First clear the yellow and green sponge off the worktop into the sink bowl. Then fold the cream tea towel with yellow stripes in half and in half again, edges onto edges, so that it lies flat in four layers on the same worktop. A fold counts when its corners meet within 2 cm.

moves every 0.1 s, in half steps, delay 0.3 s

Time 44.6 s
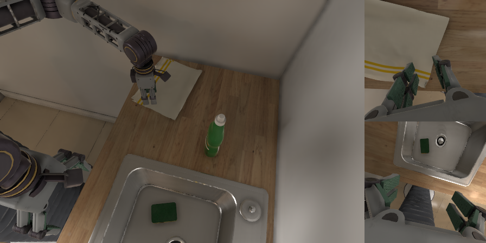C561 R439613271500600501474501403112e383574187 L469664370500600501499501400043e387604428

L501492489500536500493
L501494489499534498500
L501494489499532498500
L497494492500520500500
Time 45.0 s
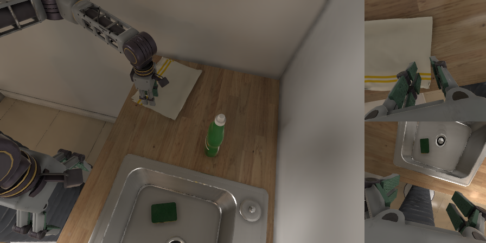C561 R439613271500600501474501403112e383574187 L470664368500600501472501404031e388605427

hold
hold
hold
L498518494500502500500
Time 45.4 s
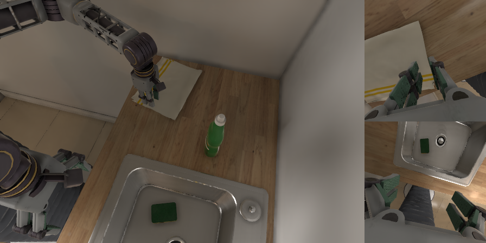C561 R439613271500600501474501403112e383574187 L470663366500600500455500411026e389606426

L499540492500506500500
L499548492
L501542496
L497534497
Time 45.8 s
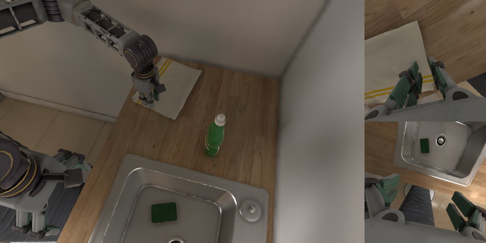C561 R439613271500600501474501403112e383574187 L470668365500600500453500412026e389607426

L497524499499500498491
L499512503
L500510506500500500483
L501510508
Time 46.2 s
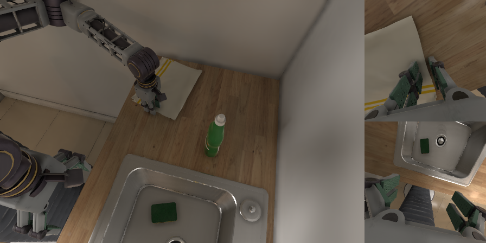C561 R439613271500600501474501403112e383574187 L471675365501600500453500412026e389609425

L501510508498500501495
L501510510
L501510508500500500500
L500510506
